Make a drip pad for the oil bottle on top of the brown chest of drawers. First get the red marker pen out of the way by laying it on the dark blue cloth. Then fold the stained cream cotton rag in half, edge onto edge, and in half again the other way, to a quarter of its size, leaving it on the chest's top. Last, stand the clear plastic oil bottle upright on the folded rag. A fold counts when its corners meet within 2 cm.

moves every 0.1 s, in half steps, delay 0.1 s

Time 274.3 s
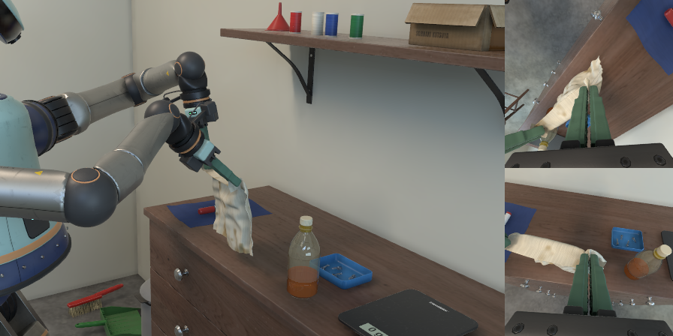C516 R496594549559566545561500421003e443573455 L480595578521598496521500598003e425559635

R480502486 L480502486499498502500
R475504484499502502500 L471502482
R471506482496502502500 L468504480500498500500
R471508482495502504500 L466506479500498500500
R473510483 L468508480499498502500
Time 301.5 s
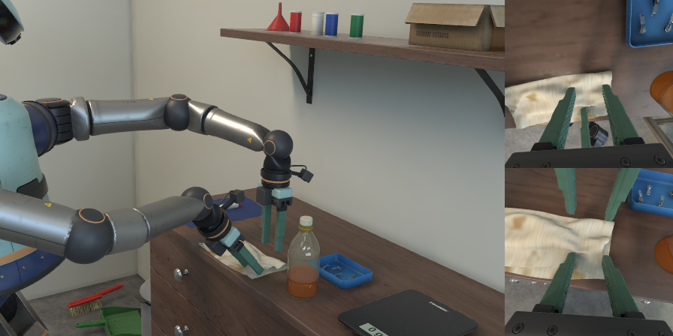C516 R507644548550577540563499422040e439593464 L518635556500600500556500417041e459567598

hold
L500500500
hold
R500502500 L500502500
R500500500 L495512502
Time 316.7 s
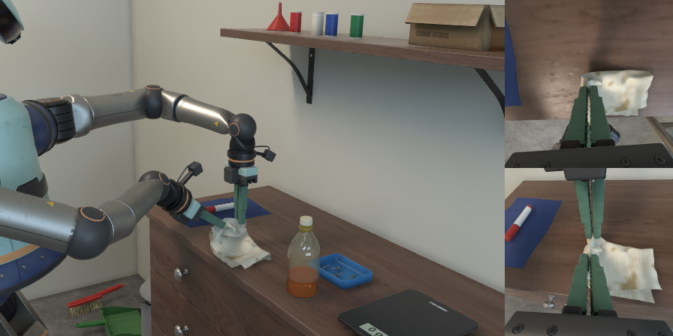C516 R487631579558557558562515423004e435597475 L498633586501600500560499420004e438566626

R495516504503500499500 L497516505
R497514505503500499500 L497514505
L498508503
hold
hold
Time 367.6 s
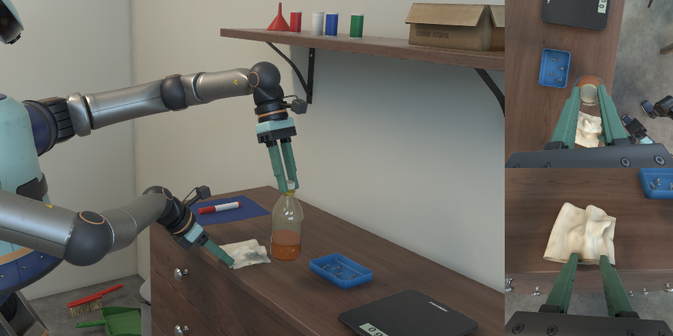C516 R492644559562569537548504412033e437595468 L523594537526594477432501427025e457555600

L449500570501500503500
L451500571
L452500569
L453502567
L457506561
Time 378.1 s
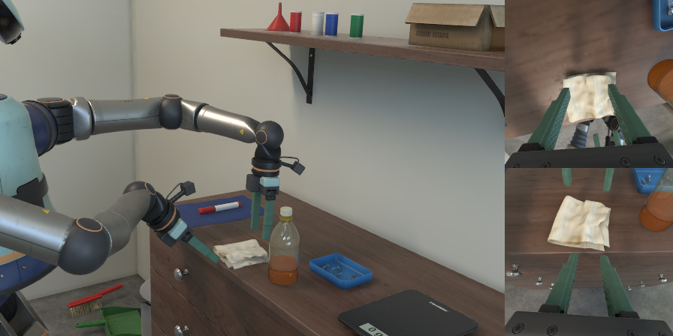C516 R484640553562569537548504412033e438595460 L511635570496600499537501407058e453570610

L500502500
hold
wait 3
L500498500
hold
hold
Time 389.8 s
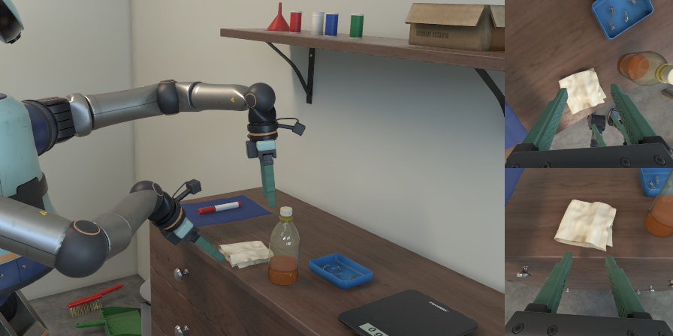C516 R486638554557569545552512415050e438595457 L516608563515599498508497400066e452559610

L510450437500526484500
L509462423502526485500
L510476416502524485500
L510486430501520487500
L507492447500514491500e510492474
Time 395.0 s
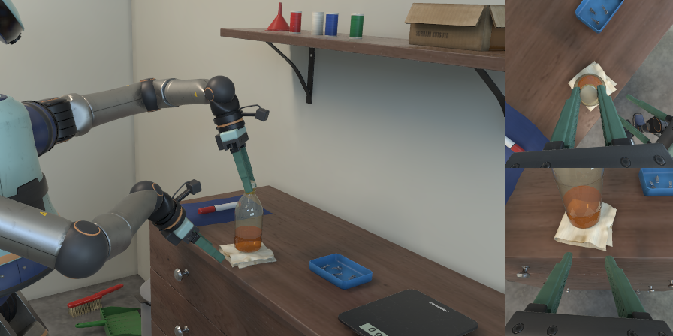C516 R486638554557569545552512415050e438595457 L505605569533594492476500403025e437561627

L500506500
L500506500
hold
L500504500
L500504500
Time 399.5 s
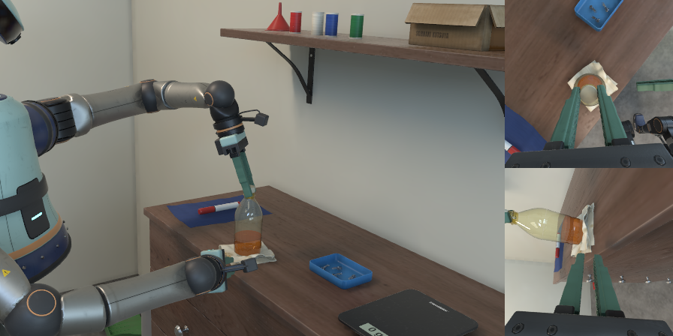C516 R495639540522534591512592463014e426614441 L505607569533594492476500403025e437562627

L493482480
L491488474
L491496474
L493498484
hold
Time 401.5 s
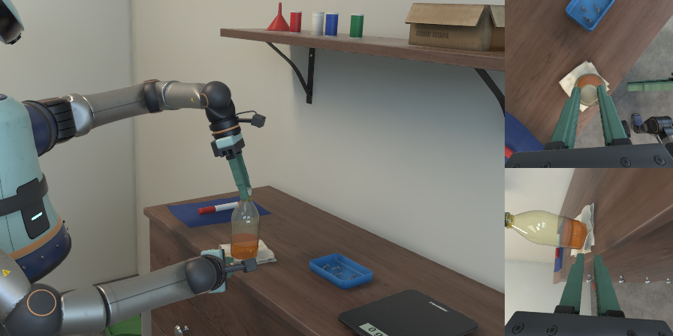C516 R495639540522534591512592463014e426614441 L503608563533594491475500403025e439562625

hold
hold
hold
R507500511502498513500
R516500521505496528500
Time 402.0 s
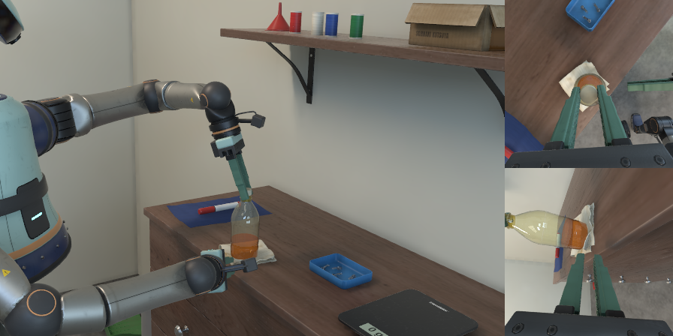C516 R495639540521534591511592463014e427613443 L503608563534594491475500403025e439562625

R518500524506496533500
R517500526505496532500
R512504527503498523500
R508506527502498513500
R505506516
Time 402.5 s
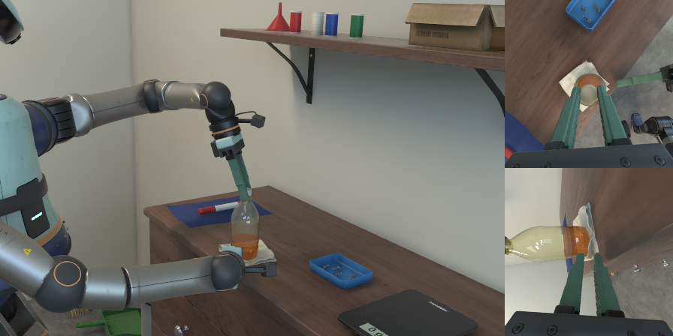C516 R498640547509534594489594467014e432608455 L503608563534594491475500403025e439562625

R502502505499500502500
hold
hold
hold
hold
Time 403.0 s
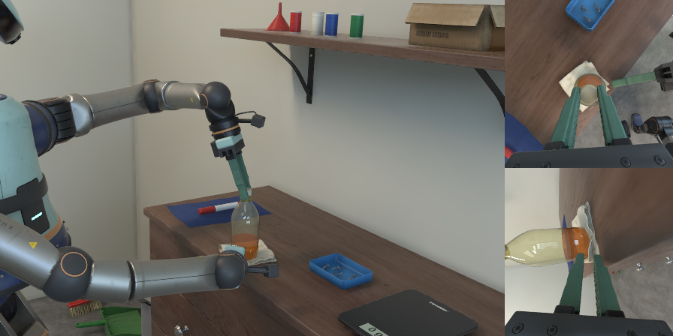C516 R499640549508534594487593467014e432607459 L503608563534594491475500403025e439562625

R501500498
hold
hold
hold
R502498505
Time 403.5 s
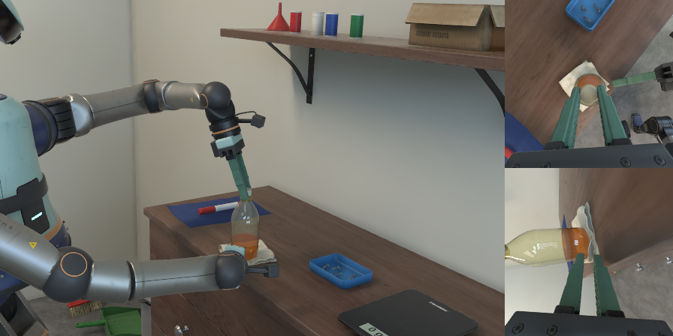C516 R499640549508534594487593467014e432607459 L503608563534594491475500403025e439562625

R503498511
R502498513
R502498513
R501500510
R501500510
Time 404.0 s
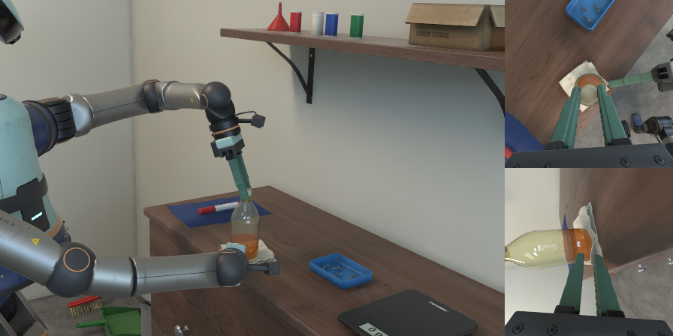C516 R499640551508534594487593467014e433605462 L503608563534594491475500403025e439562625

R501500510
R501500507
R501500503
hold
hold
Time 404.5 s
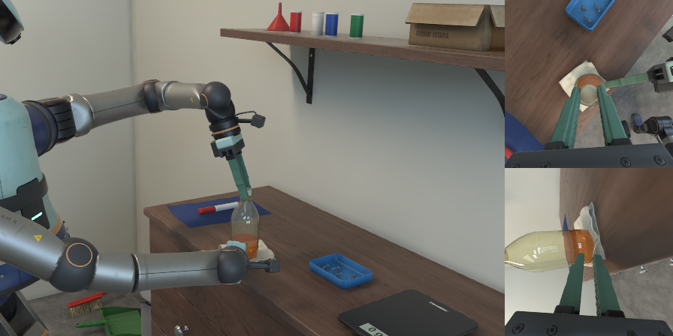C516 R499640553508534594487593467014e433605464 L503608563534594491475500403025e439562625

hold
R499502502
R495504504
hold
R498500503
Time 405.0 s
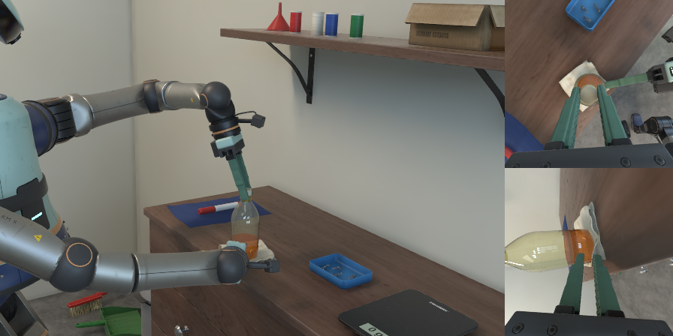C516 R499640554508534594487593467014e433605464 L503608563534594491475500403025e439562625

R497500505
hold
hold
R500500500
hold
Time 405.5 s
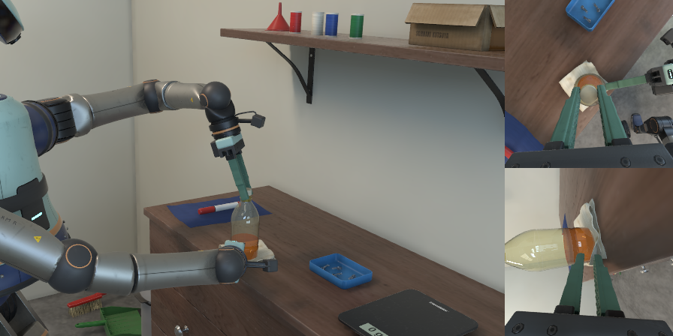C516 R498640554508534594487593467014e433605464 L503608563534594491475500403025e439562625

hold
L502484501
L508470502
L524470507e508484491
L538482510e511486488
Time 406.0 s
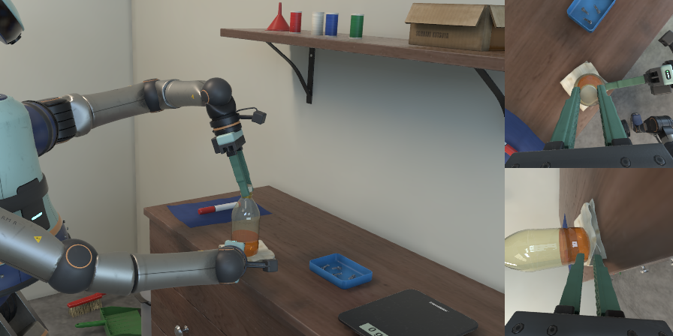C516 R498640555508534594487593467014e433606464 L504604564533594492475500403025e440560624

L545490514
L547496515
L543500513
L540504511
L524512507
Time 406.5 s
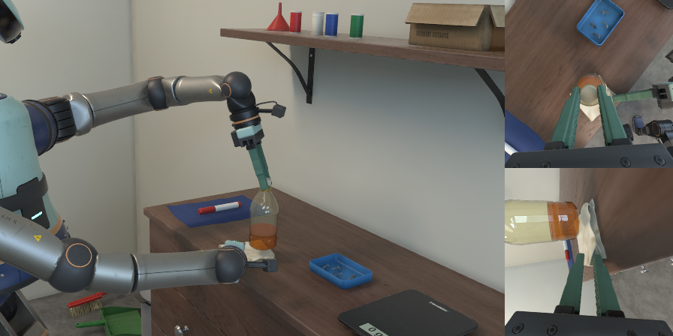C516 R498640554508534594487593467014e433605464 L515602567533594491475500403025e443559621

L510520503
L502520501
L499514502
L500510500
L500510500
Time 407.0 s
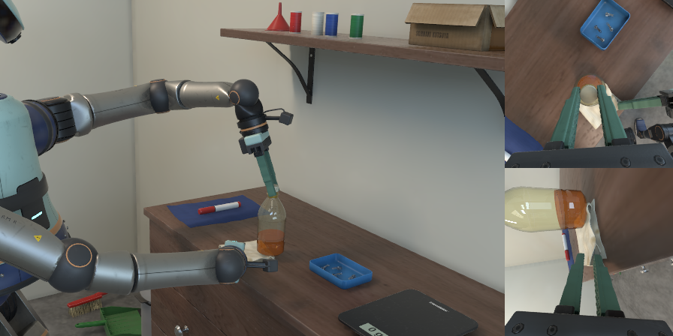C516 R498640555508534594487593467014e433605464 L518607568533594492475500403025e444561620

hold
hold
hold
R501500503
R502498508 L500504500
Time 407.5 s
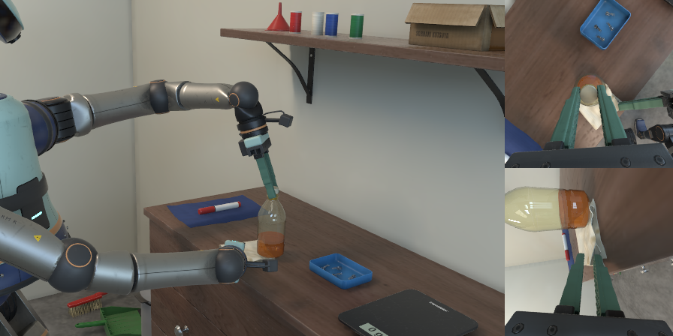C516 R498640554508534594487593467014e433605464 L518608568533594491475500403025e444561620

R505498512
R506498510
R505498507
R504498509
R504500509 L500504500
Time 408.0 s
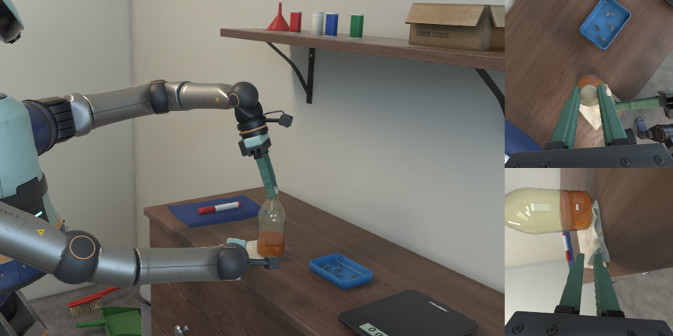C516 R499640557508534594487593467014e433603468 L518608568533594491475500403025e444561620

R505500507
hold
hold
R499500502
hold
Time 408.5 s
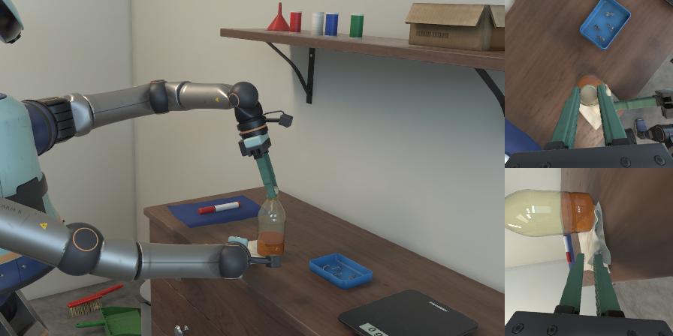C516 R500640558508534594487594467014e433601471 L518608568533594491475500403025e444561620

hold
R500498500
R500496500
R500496500
R503496499
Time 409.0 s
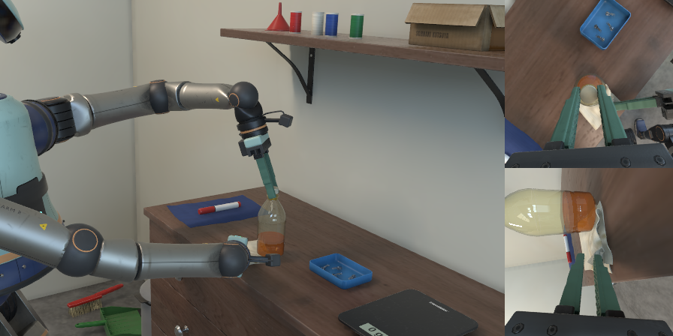C516 R500639558508534594487593467014e434601470 L518608568533594491475500403025e444561620

R503496499
R500494500
hold
hold
hold
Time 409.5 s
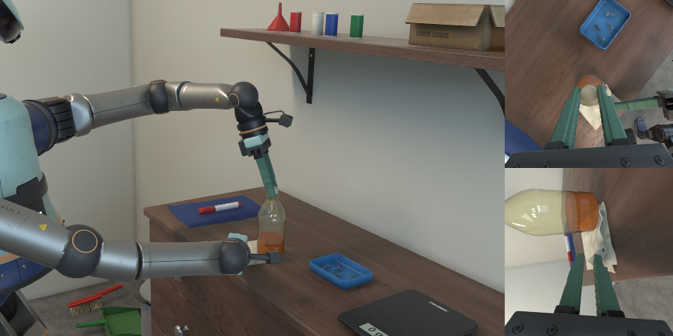C516 R500638558508534594487593467014e434602469 L518608568533594491475500403025e444561620

R499500497
R498500495
R498502495
R498500495
R498500495
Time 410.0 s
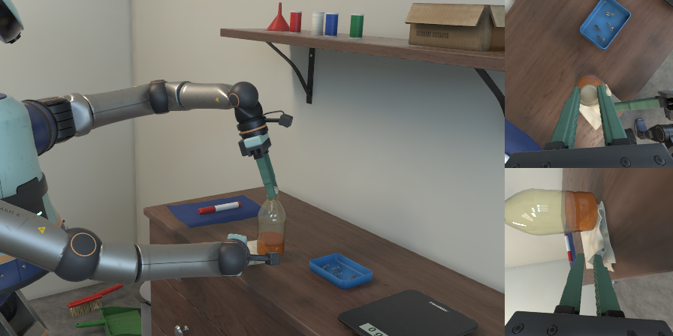C516 R500638557508534594487593467014e434602468 L518608568533594491475500403025e444561620

R498500495
hold
hold
hold
R501500503
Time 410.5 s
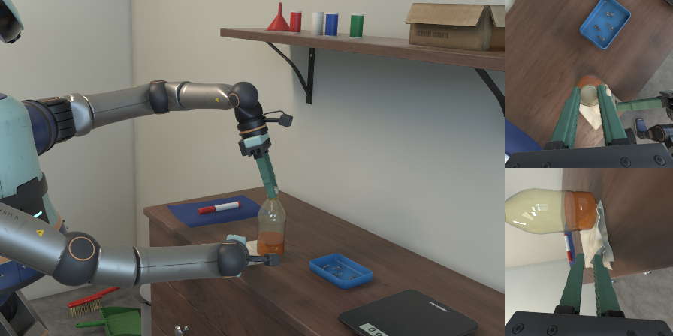C516 R499638556508534594487593467014e433603466 L518608568534594491475500403025e444561620

R504498505
R505498507
R505498507
R506500506
R505500507
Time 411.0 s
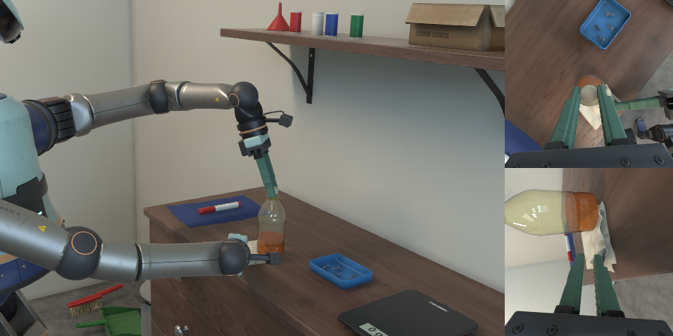C516 R500638558508534594487593467014e434602469 L518608568534594491475500403025e444561620

hold
hold
hold
hold
R502500501e503494495
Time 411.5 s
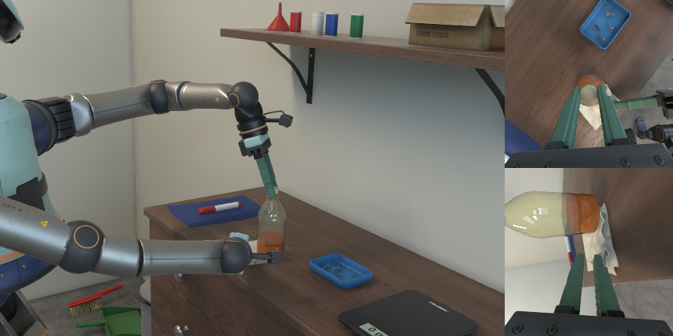C516 R501638559508534594487593467014e434600471 L518608568533594491475500403025e444561620

Re507490492
hold
Re503490495
hold
R503502499501502503500e502490497
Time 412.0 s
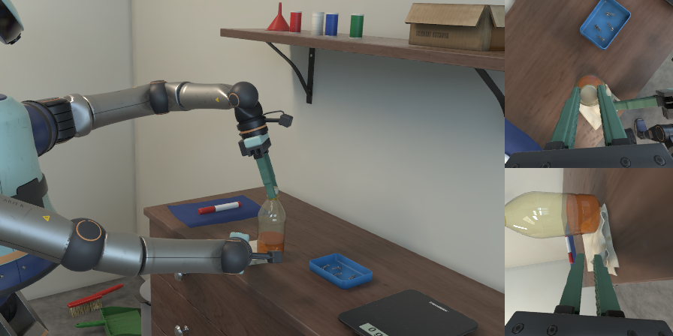C516 R501637559508534594487594467014e435598470 L518608568533594491475500403025e444561620

R501504503501504507500
R502504504500504509500
R502504505501504510500
R502504504501504510500
R501508503501504510500
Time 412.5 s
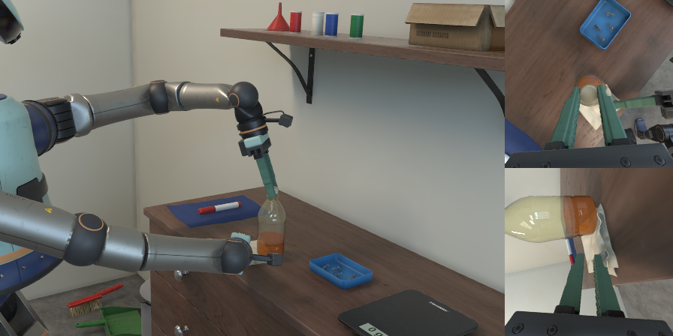C516 R501638560509534594480593468014e436597471 L518608568534594491475500403025e444561620

R502510504501504510500
R503512502500504509500
hold
R501504498501502503500
hold
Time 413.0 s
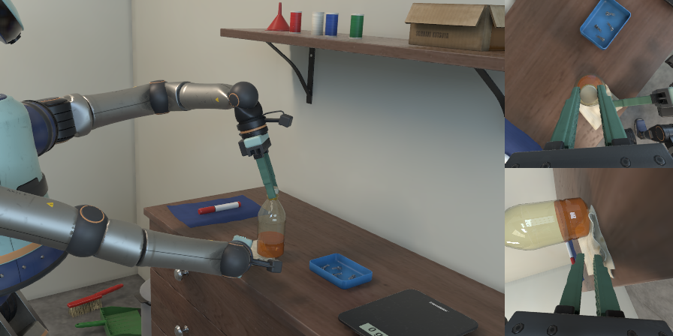C516 R502640560509534593472591469014e434596477 L518608568534594491475500403025e444561620

R500502500
hold
hold
hold
R498502499
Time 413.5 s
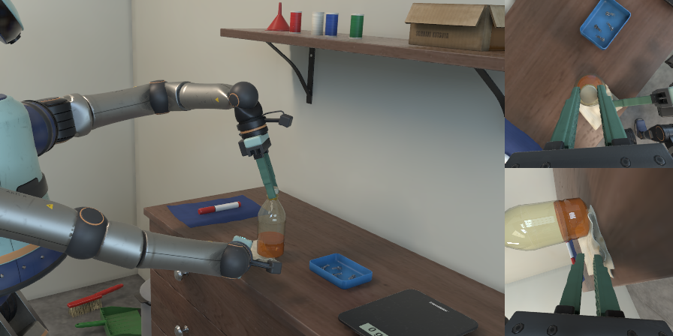C516 R501640560509534594471591470014e434596476 L518608568534594491475500403025e444561620

R498502496 L500506500
R496502495
R496502495
R495502497
R495502497
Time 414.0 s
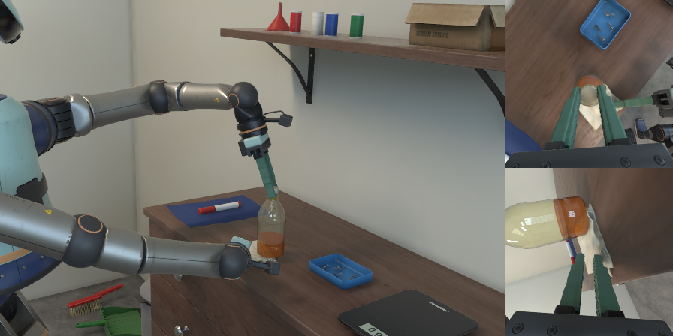C516 R501640559510534594471591470014e435598471 L518608568534594491475500403025e444561620

R494502494
R494502494
R496502495
hold
R498502499
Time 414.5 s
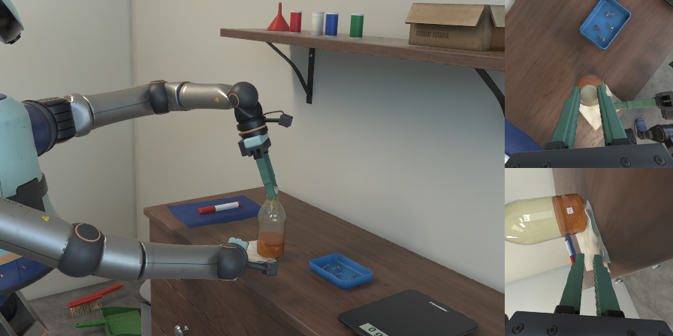C516 R499640558510534594471591470014e435600466 L518608568534594491475500403025e444561620

hold
hold
hold
hold
R501502498
R499502497
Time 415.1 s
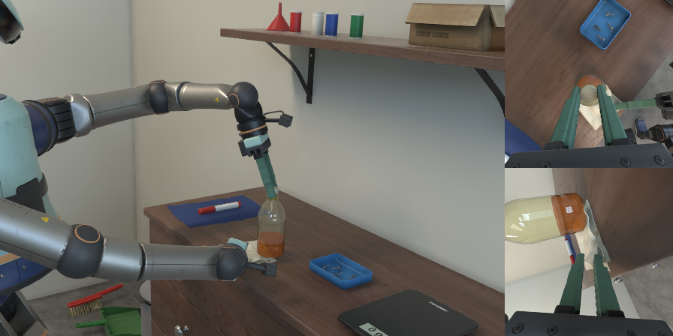C516 R499640558510534594471591470014e435600466 L518608568534594491475500403025e444561620

hold
R498502496
R497502498
R497502498
R496502495
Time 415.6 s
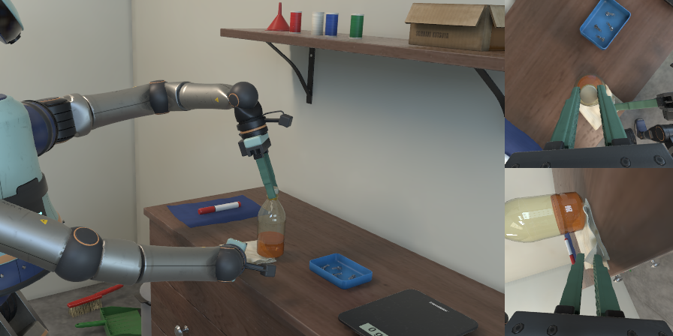C516 R499641557510534594471591470014e435600464 L518608568534594491475500403025e444561620

hold
R498502496
hold
hold
hold
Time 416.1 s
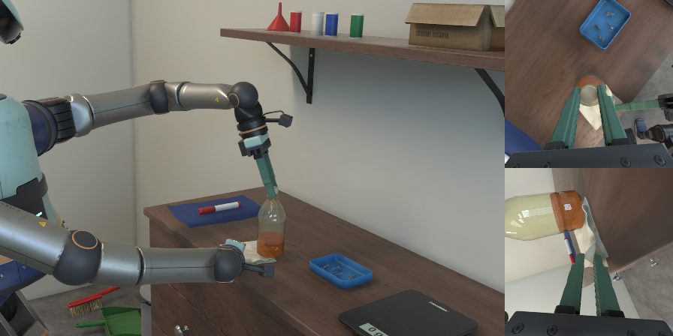C516 R498641557510534594471591470013e435601462 L518608568534594491475500403025e444561620

hold
R498502499
R497502498
R496502495
R496502495
